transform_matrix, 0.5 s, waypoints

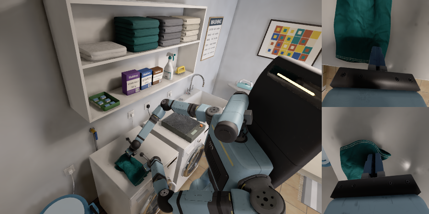R 634 -407 67, 35 -22 -91, -70 -71 -10, 5. L 503 -270 69, 46 -33 -83, -70 -71 -10, 0. Camera 528 571 1203, -11 -83 -55, -99 8 8
right matrix: 0.621 -0.700 0.353 0.634 -0.673 -0.707 -0.218 -0.407 0.402 -0.103 -0.910 0.067; gripper: 0.005
left matrix: 0.551 -0.699 0.456 0.503 -0.623 -0.708 -0.332 -0.270 0.555 -0.102 -0.826 0.069; gripper: 0.000

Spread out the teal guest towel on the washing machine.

right matrix: 0.620 -0.701 0.352 0.634 -0.673 -0.706 -0.220 -0.407 0.402 -0.101 -0.910 0.067; gripper: 0.001
left matrix: 0.539 -0.696 0.474 0.493 -0.631 -0.706 -0.320 -0.278 0.558 -0.126 -0.820 0.058; gripper: 0.059
